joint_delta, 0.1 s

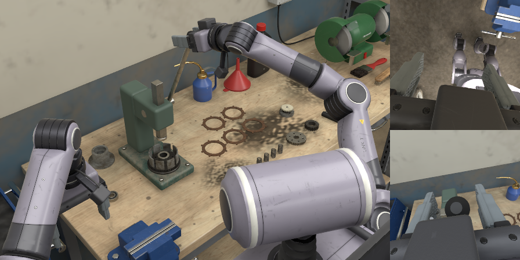R joints 132 33 -101 67 -105 55 -139, 664 -257 494, 95 1 -31, 1 -100 0, 62. L joints 144 41 -104 85 130 -115 48, 376 251 375, 0 0 -100, 0 -100 0, 94. Torso joints 381. Camera -240 466 1049, 62 -51 -60, -65 -76 -3

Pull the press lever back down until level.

R501499498501496503506460
